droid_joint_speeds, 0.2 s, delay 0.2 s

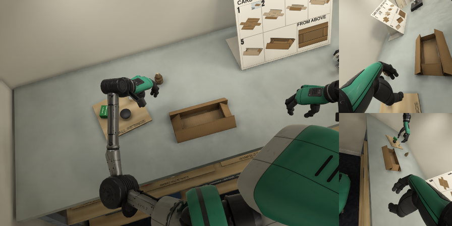R joints 130 89 -113 135 104 -60 -12, 376 -204 135, -1 0 -100, 55 83 0, 34, tips 15 23 124, 23 71 126, 6 72 126, -9 40 66, -21 39 59. L joints 57 51 -24 85 81 -86 -33, 568 309 116, -1 0 -100, -64 77 1, 44, tips 15 -17 124, 23 -77 125, 6 -77 125, -10 -40 66, -21 -39 60. Torso joints 230. Base. Camera -63 243 1082, 50 0 -87, -17 -98 -10

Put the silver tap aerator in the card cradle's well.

[0.00, 0.00, 0.00, 0.00, 0.00, 0.00, 0.00, 0.65, 0.000, 0.000, 0.000, 0.000, 0.000, 0.000, 0.000, 0.000, 0.000, 0.000, 0.000, 0.000, 0.000, 0.000, 0.000, 0.32, -0.22, -0.13, -0.72, -0.47, 0.28, 0.26, 0.54, 0.000, 0.000, 0.000, 0.000, 0.000, 0.000, 0.000, 0.000, 0.000, 0.000, 0.000, 0.000, 0.000, 0.000, 0.000, 0.000, 0.000, 0.000, 0.00]
